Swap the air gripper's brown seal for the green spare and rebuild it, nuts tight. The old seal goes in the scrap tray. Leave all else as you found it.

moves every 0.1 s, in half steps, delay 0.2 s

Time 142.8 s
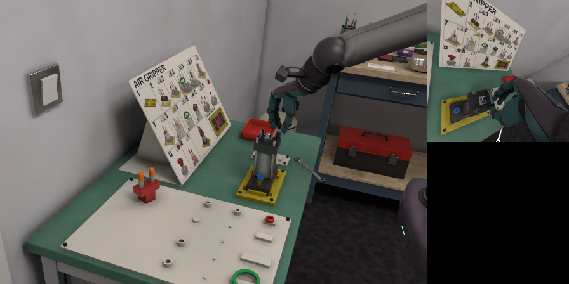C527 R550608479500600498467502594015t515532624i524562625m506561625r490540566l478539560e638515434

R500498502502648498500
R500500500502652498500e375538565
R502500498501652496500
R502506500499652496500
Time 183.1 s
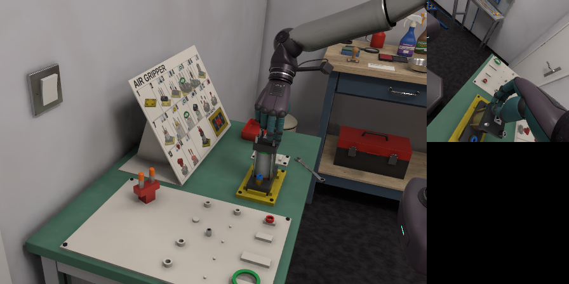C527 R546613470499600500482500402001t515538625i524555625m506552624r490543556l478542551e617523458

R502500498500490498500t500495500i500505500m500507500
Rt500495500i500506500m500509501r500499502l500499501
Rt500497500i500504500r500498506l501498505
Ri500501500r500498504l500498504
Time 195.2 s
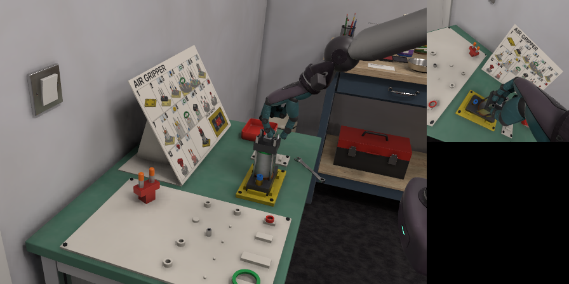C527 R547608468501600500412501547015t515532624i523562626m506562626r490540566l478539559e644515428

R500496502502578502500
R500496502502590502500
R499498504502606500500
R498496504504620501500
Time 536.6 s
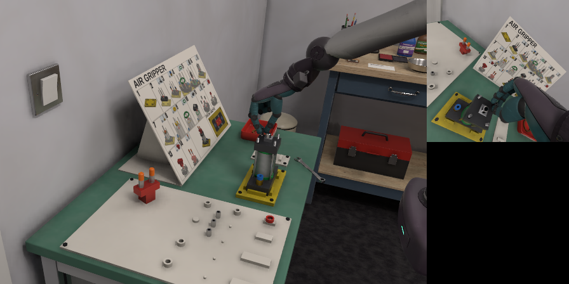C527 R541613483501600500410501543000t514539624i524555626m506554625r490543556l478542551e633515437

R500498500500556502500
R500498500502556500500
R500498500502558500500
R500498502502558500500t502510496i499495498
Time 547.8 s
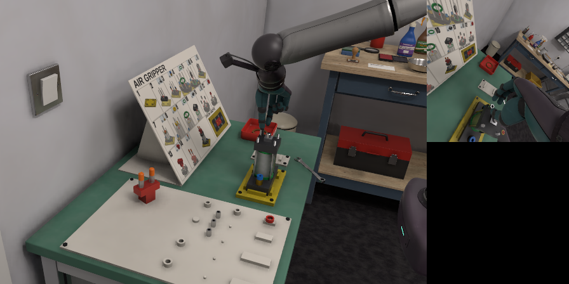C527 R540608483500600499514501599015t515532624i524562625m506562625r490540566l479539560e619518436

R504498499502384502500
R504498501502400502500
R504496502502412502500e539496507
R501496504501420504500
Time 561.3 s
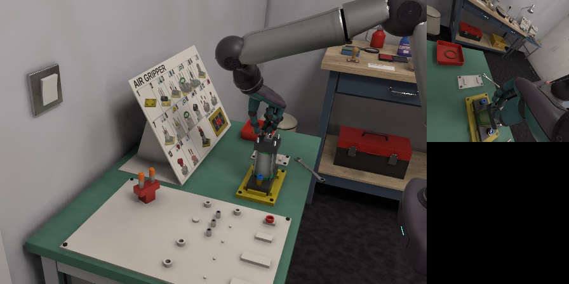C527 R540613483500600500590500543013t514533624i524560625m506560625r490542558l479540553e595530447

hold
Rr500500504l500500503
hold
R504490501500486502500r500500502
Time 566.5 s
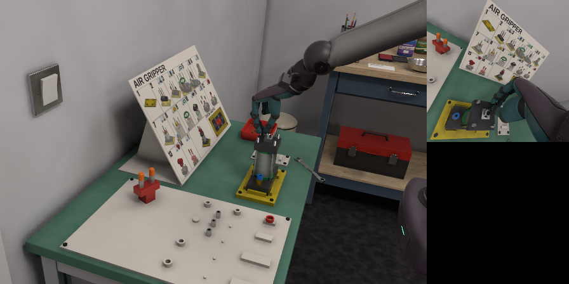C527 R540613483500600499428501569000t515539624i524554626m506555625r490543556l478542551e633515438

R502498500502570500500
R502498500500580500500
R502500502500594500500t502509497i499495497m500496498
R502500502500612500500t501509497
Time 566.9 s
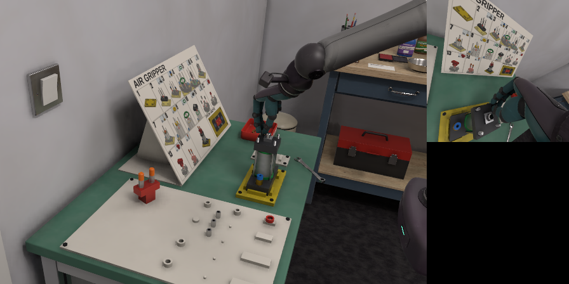C527 R540613482500600500457500590000t515539624i524553626m506554625r490543556l478542551e628516439

R500500502500628500500e399532531
R502498500500640500500t501510496
R502498500500648500500t501511496i498495499m500496498
R502498500500652498500
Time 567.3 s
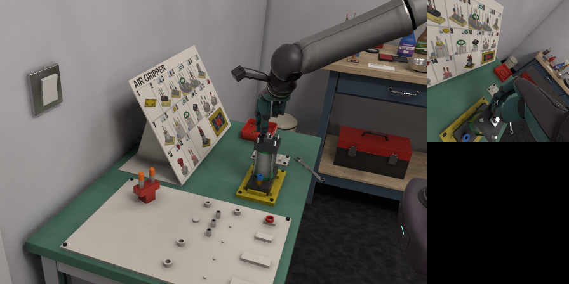C527 R540613483499600499517501599000t515538624i524553625m506554625r490543556l478542551e614520443

R502498500500642498500t501508498i499497499m500497499
R502500500498600498500t500502500i500499499m500499500
R502500500498556498500t500499500i501501499m500501500
Rt500497500i500503500m500503500
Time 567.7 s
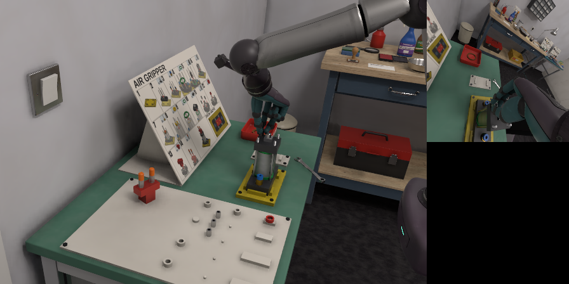C527 R540613483499600501582500557001t515538624i524553625m506554625r490543556l478542551e598528447

Rt500495500i500505500m500505500
hold
Rt500498500m500503500
R502498500i500503500r500499501l500499501
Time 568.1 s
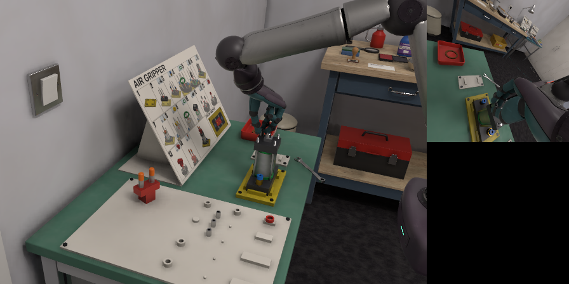C527 R540613483500600500590500543009t515534624i524557625m506558625r490543556l478542551e596530448

Rm500501500r500499502
Rm500501500r500498506l501498505
Rm500501500r500499504l501499503
Rt500499500i499501500m500501500r500499507l501499506
Rr500499505
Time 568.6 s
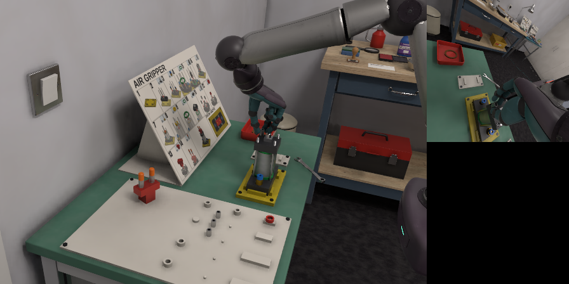C527 R540613483500600500590500543013t515533624i524560625m506560625r490541559l478540554e596530448

Rl501499504
Rl500500502
Rr500500501l500500501
hold
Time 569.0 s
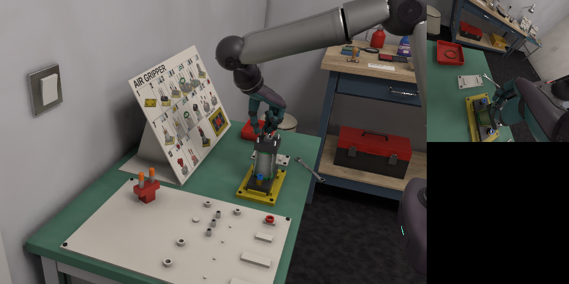C527 R540613483500600500590500543014t515532624i523561625m506561625r490540566l478539559e596530448

R504496501500496502500
R504488501500480502500
R504480501500456500500e533478492
R504476499502418500500e560464486
R504476499502386500500
R504482499502364500500
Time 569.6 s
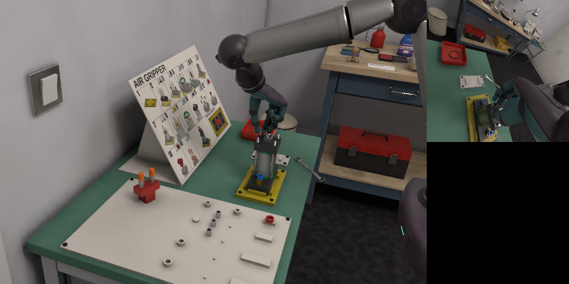C527 R540611483500600500583500555014t515532624i523561625m506561625r490540566l478539559e600527447

R504488499502354500500
R504494499502350500500
R504496499502354500500
R504498499502364500500
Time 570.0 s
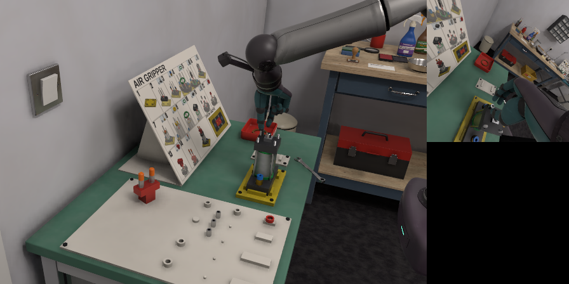C527 R540609483499600499526501597014t515532624i523561625m506561625r490540566l478539559e618519442

R504498499502376500500
R504498501502390502500
R504496502502404502500
R502496502501414504500e536498503
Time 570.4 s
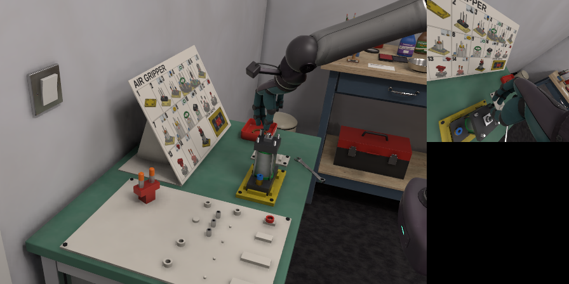C527 R541609482501600499454501589014t515532624i523561625m506561625r490540566l478539559e632516437

R501496504501420504500
R501498506501422504500e522502529
R501496506501424504500
R499496506502426502500
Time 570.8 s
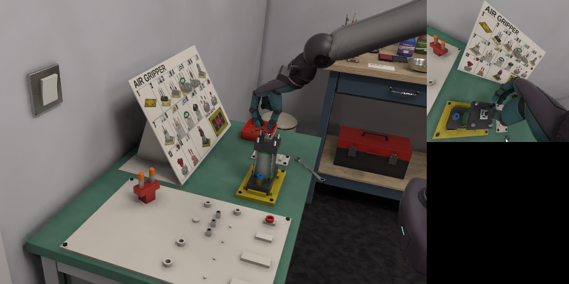C527 R541609482501600499418501558014t515532624i523561625m506561625r490540566l478539559e637515438

R499500504500416502500
R500506502500402502500e515524615
R500514502500392502500
R500518502499394504500
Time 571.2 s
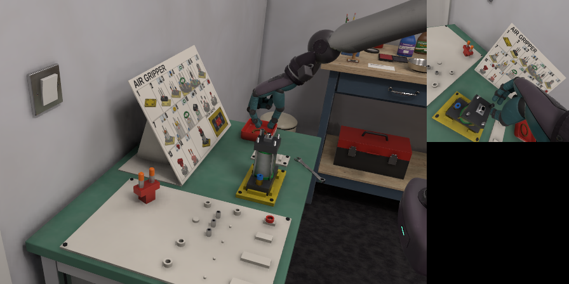C527 R541609483501600500402501518014t515532624i523561625m506561625r490540566l478539559e638517449

R502520502499412504500
R502514502499442504500
Rt500505500i500496500m500495500
hold
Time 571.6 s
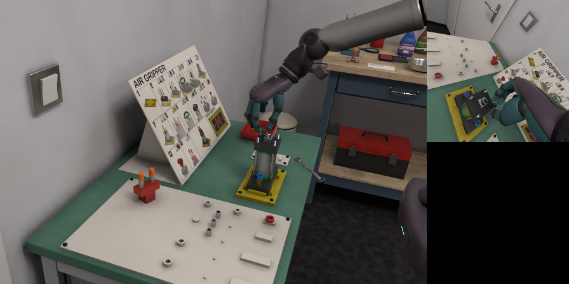C527 R540612483500600501406500465014t515532624i523561625m506561625r490540566l478539559e640524469

Rt500505500i500496500
R502500498t500505500i500495500m500495500
Rt500505500m500495500
Rt501500500i500501500m500495500
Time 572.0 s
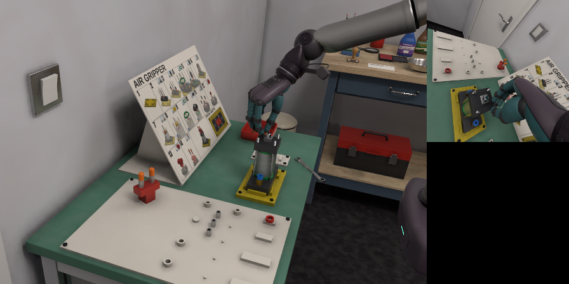C527 R540613483499600500410499457006t515536625i524558625m506556625r490540566l478539559e640525471

Rt501505498i500499499m500499499
Rt501509496i499497498m500498497r500500498l501500498
Rt501511496i499494498m500497497r500500497
Rt501508497i499496499m500497498l501500497
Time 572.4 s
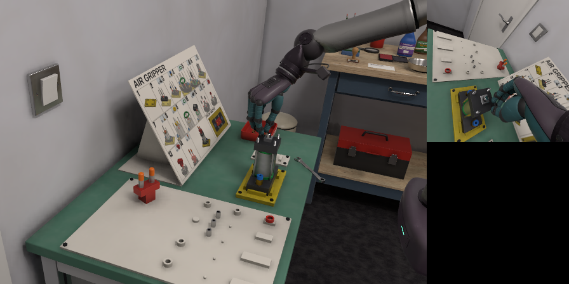C527 R540613483499600500410499457004t515537625i524557625m506554626r490540566l478539559e640525471

R500498498500512500500t501507498r500500497
R500498498500540500500r500500497l501500498
R502498498500566500500t501508498l500500498
R502498498500576500500r500500497l500500498
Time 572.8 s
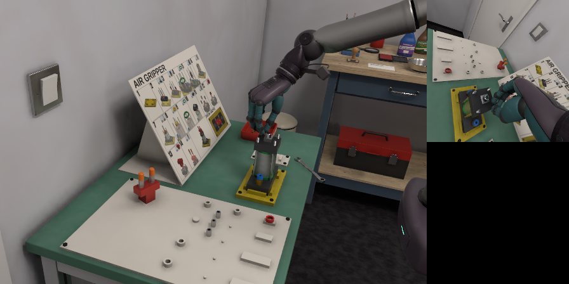C527 R540613483499600500408499460002t515538624i524556625m506555625r490540562l479539556e640524469

R502498498500574500500l500500498
R502498498500568502500t501509497i499496499m500496499r500501497l500501498
R502498498500562502500t501511496m500496498l500501498
R502500498500560500500i499496498m500495498r500501498
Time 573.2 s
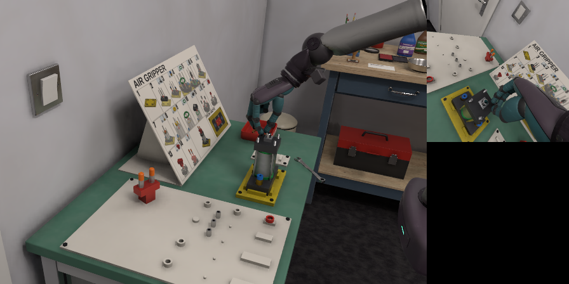C527 R541613483500600500400500498002t515538624i524555625m506555625r490540559l479539554e638518454

R500500498500558500500i499495498r500501498l500501498
R500498498500558500500
R500498498500556500500
R500498498500556500500r500502499l500501500
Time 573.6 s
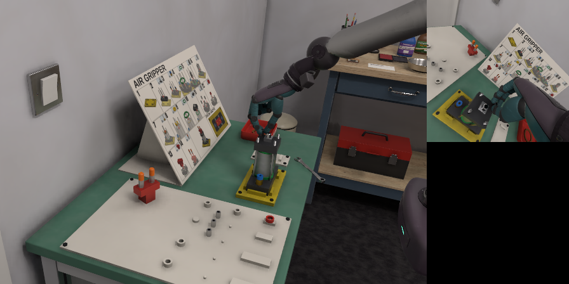C527 R541613483500600500405500531001t515539624i524555625m507555625r490541557l478541551e636516443

R500498498500556500500
R500498498500558500500
R500498500502558500500
R500498500502558500500
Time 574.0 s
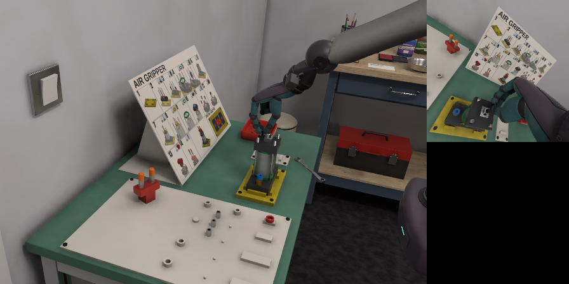C527 R541613483500600499419500559001t515539624i524555625m507555625r490543556l478542551e634516439

R500498500502560500500
R500498500502564500500
R500498500502572500500t501510497m499494497
R500498500500582500500
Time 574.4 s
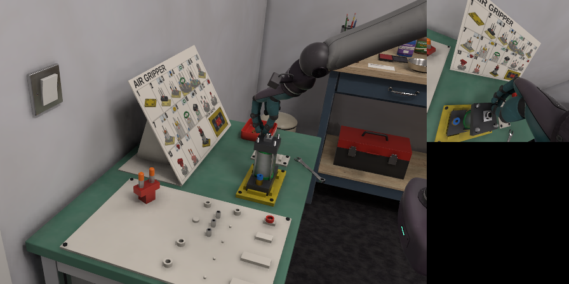C527 R540613482500600500442500581001t515539624i524555625m507555625r490543556l478542551e631516438

R500500502500596500500
R500498502500614500500
R502498502500630500500e395534531
R502498502500644498500
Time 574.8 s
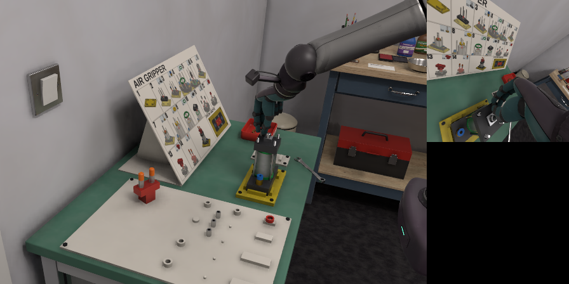C527 R540613482499600499484501599001t515539624i524555625m506554625r490543556l478542551e621518440

R502500502500650498500
R502500500500652498500
R502500500501636496500t501507498i499498499m500497499
R502498500499592496500t500501500i500499500m500499500
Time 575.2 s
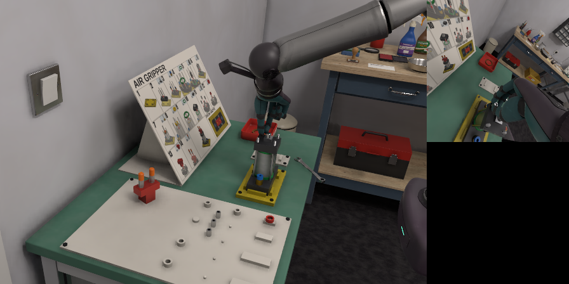C527 R540613483498600500558501582001t515539624i524555625m506554625r490543556l478542551e604525445

R504498501498550498500t500498500i500502500m500502500
Rt500496500i500504500m500504500
Rt500495500i500505500m500505500
Rm500504500
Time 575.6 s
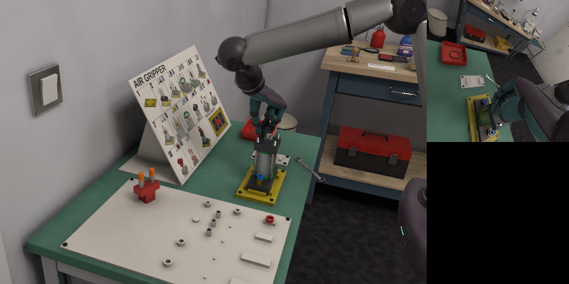C527 R540613483499600501590500544004t515537625i524556625m506555625r490543556l478542551e596529447

R502500500m500503500r500499502l500499501
Rr500496504l501498505
Rr500499505l500499503
Rr500499503l501498505
